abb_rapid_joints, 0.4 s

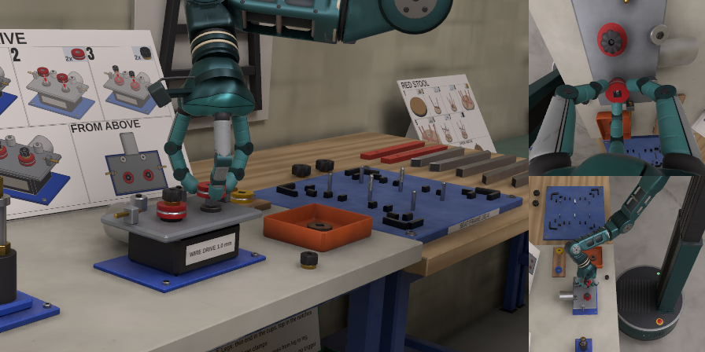R joints -37 31 63 39 -108 75, 394 316 103, 0 0 -100, 86 -51 -1, 31, tips 0 -23 152, 21 12 152, -21 12 152. Torso joints 842. Camera -408 1066 356, 67 -71 -21, -72 -70 6
MoveAbsJ [-36.7,30.9,62.9,38.7,-107.5,74.6], vmax, fine, tool0;
g_MoveTo 30.8;
Set_thumb [0.0,-22.9,152.1];
Set_index [21.1,12.2,152.1];
Set_middle [-20.6,11.9,152.0];
Set_torso [841.9];

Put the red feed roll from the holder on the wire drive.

MoveAbsJ [-36.8,31.0,60.7,38.2,-105.9,73.3], vmax, fine, tool0;
g_MoveTo 15.8;
Set_thumb [0.0,-5.7,144.3];
Set_index [0.7,0.2,141.1];
Set_middle [0.7,-0.5,140.2];
